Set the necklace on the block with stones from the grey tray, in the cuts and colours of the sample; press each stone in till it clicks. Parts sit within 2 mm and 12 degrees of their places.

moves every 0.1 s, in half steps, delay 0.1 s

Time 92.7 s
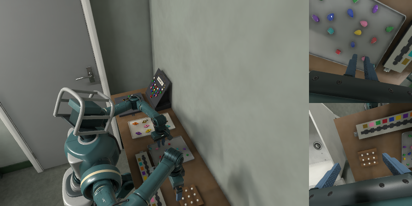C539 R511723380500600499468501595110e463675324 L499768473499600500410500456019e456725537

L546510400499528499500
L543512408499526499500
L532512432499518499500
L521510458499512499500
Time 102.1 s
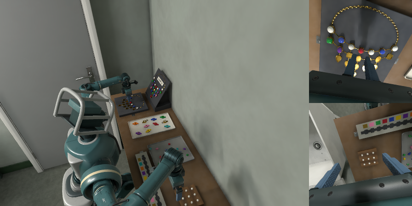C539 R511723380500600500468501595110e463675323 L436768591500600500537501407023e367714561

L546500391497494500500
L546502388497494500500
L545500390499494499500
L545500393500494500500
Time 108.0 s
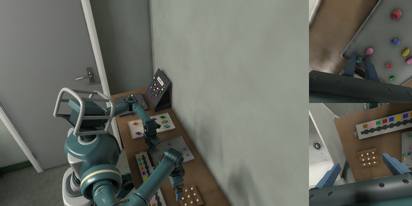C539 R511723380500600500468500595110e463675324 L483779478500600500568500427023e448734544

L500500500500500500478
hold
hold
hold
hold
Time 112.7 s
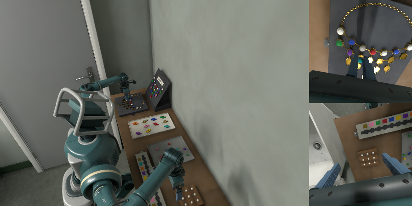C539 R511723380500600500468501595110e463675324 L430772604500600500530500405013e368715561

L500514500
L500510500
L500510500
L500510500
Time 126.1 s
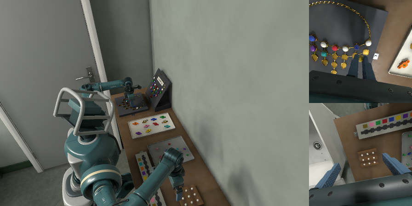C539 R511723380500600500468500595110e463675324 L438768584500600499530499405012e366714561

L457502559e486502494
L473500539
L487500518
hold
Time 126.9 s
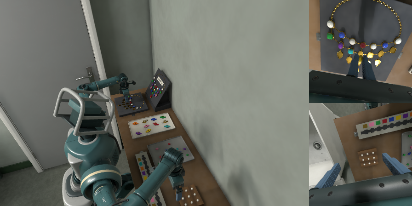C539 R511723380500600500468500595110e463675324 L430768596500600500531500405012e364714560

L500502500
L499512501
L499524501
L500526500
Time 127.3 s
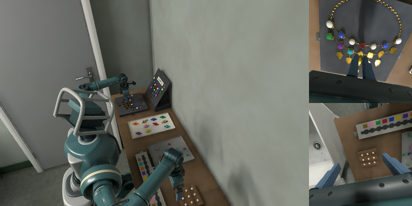C539 R511723380500600500468500595110e463675324 L430770596500600500531500405012e364714560

L500522500
L499516499
L500514500
L500510500
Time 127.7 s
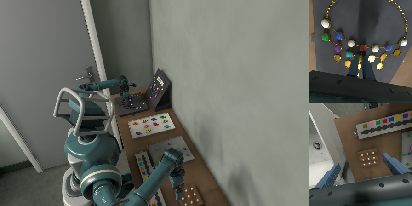C539 R511723380500600500468501595110e463675324 L430774596500600500531500405012e364714560

L500512500
hold
hold
L500506500
L500500500
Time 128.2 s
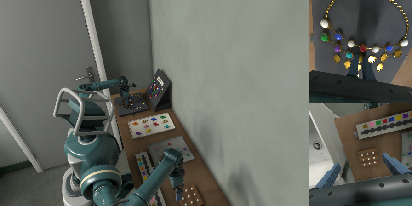C539 R511724380500600500468500595110e463675324 L430774596500600500531500405012e364714560

L500498500
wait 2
L500502500
L500504500500500500514
L500504500500500500506
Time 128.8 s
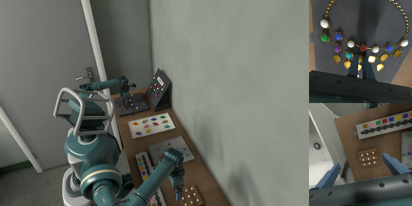C539 R511723380500600500468500595110e463675324 L430774596500600500531500405012e364714560

hold
hold
L500498500
L500484500
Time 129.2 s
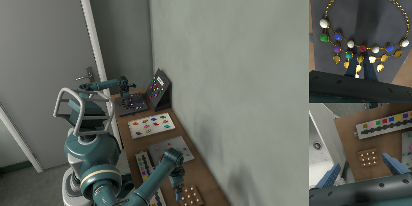C539 R511723380500600500468501595110e463675324 L430774596500600500531500405018e364714560

L501470499
L509470489
L521478475500502500505
L541488450500506500500
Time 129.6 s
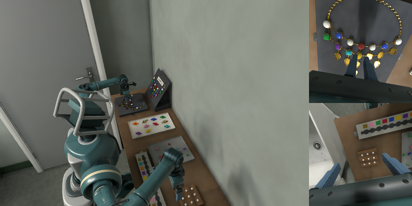C539 R511723380500600500468501595110e463675324 L432769593500600500530500405019e365714560

L558492430500508500500
L568496415500510500500
L571496412499510501500
L574498409499510501500
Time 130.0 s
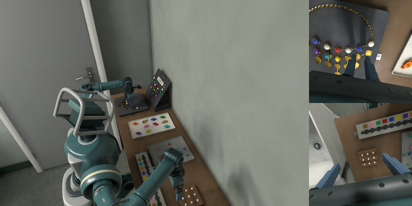C539 R511723380500600500468501595110e463675324 L445768577500600500524500403023e371716563

L574500409500510500500
L572500410499510499500
L574500409499510499500e577516515
L572500410500510500500e587514509
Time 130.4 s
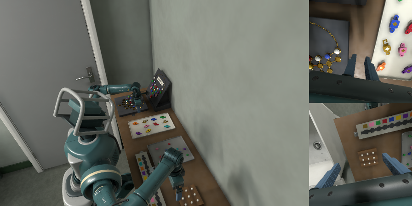C539 R511723380500600500468501595110e463675324 L460768558500600500517500401023e386720566

L574500406500512500500e595512505
L571502409499510501500
L574500409500510500500
L574500412499510499500
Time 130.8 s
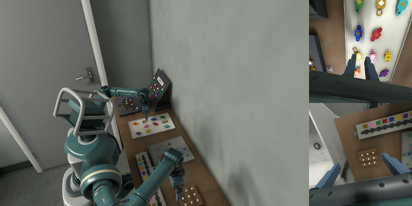C539 R511724380500600500468501595110e463675324 L474768541499600500510500401023e401722566

L574500409499510499500
L572500410500510500500
L574500409500510500500
L572500410500510500500
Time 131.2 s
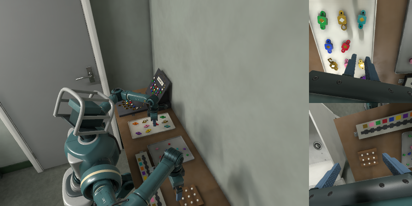C539 R511723380500600500468501595110e463675324 L491768520499600500502500400023e428726559

L572500408499510499500
L574500409499510499500
L574500409499510499500
L572502410500510500500
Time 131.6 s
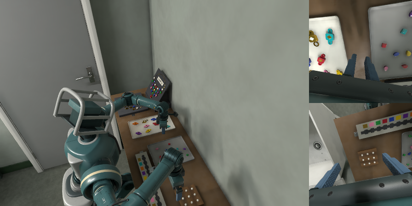C539 R511723380500600499468501595110e463675324 L506768501499600500495500400023e448726546

L572504410501510499500
L568510415500510497500
L563514421499510499500
L549514444499508499500
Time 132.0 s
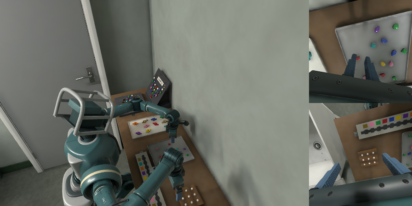C539 R511723380500600499468501595110e463675324 L520770483499600500488500401023e462725529

L532510461
L515506484
hold
hold
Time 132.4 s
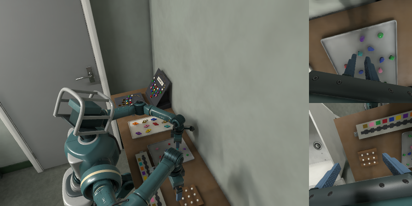C539 R511723380500600500468501595110e463675324 L525771478500600500486500401023e465725523

hold
L499514501500502500500
L497528500
L497536500
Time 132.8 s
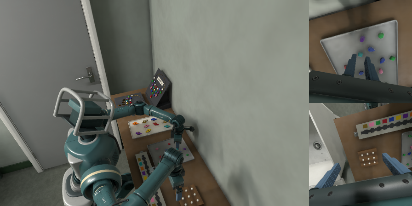C539 R511723380500600500468500595110e463675324 L525773478500600500485500401023e465726523

L499532501
L499524501
L500516500
hold
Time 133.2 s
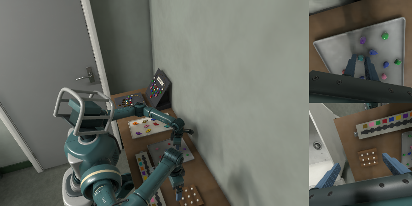C539 R511723380500600500468500595110e463675324 L524779478500600500485500401023e464729523

hold
hold
L500500500500500500478
hold
hold
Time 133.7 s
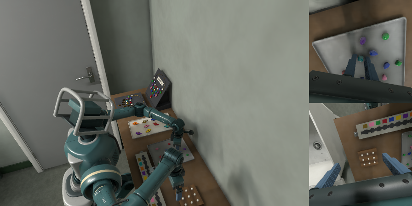C539 R511723380500600500468500595110e463675324 L524779478500600500485500401017e464729523

hold
L500492500
L500478500
L496464507
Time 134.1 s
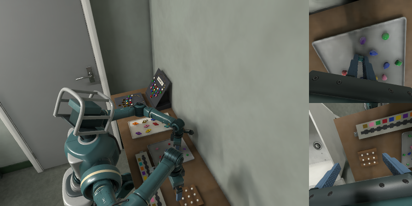C539 R511723380500600500468500595110e463675324 L524779478500600500485500401013e464729523

L485458516
L471460536500496500500
L454468556500494500500
L440480573500492500500
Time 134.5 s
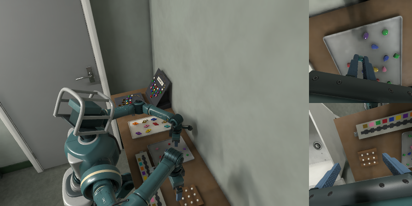C539 R511724380500600500468500595110e463675324 L520770483500600500487500401013e460726531

L432488583501490501500
L431494584501488501500
L428498587500490503500
L428500587499490501500
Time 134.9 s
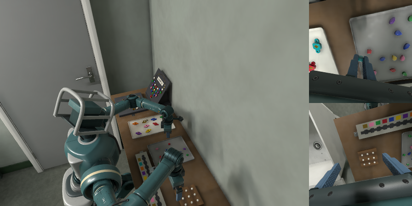C539 R511723380500600500468500595110e463675324 L508768498501600500493500400013e450726544

L429502585500490500500
L429502585501490501500
L429500585500490503500
L431500587499490501500
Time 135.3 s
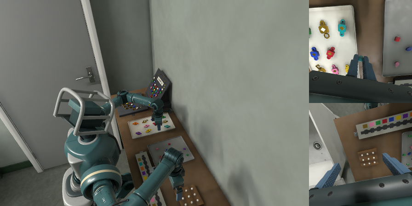C539 R511723380500600500468500595110e463675324 L491768518501600500501500400013e427726560

L431502584500490500500
L431500584501490501500
L431500584501490501500
L431500587500488500500
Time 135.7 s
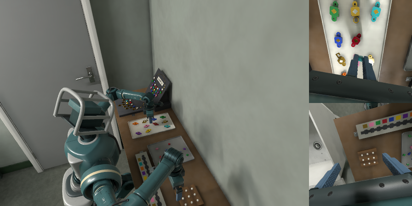C539 R511723380500600500468500595110e463675324 L479768534500600500507500400013e411725565

L429500585500488500500
L429500585500490500500
L429500585501490501500
L431500587500490500500
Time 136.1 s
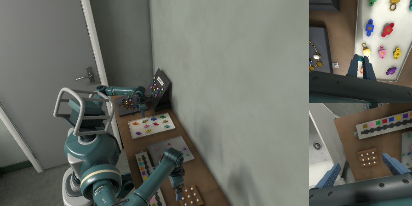C539 R511723380500600500468500595110e463675324 L462768554500600500516500401013e386720566

L431500587500490500500
L429500585500490500500
L431500584501490501500
L432500583501490501500
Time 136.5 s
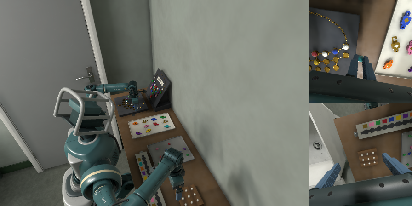C539 R511723380500600500468500595110e463675324 L447768572500600500523500403013e371716563

L435502580500490500500
L444502566500492500500e468496489
L462502547500494500500
L481500526
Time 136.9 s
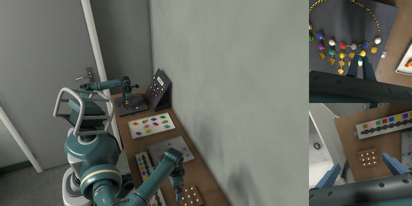C539 R511723380500600500468500595110e463675324 L436768586500600500529500404013e365714560

hold
L499500501
hold
hold
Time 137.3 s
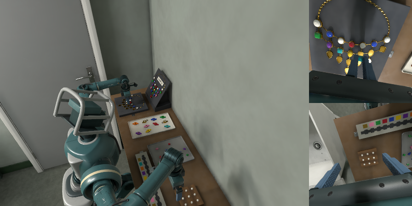C539 R511723380500600500468500595110e463675324 L433768589500600500530500405013e364714560

L500512500500498500500
L500522500500496500500
L499526501
L500522500
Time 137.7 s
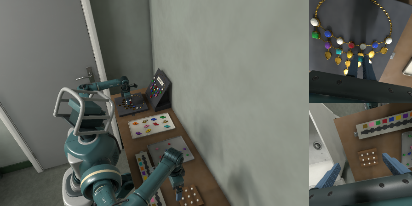C539 R511723380500600500468500595110e463675324 L433771589500600500532500405013e364714560

L500518500
L500512500
L500510500
L500512500
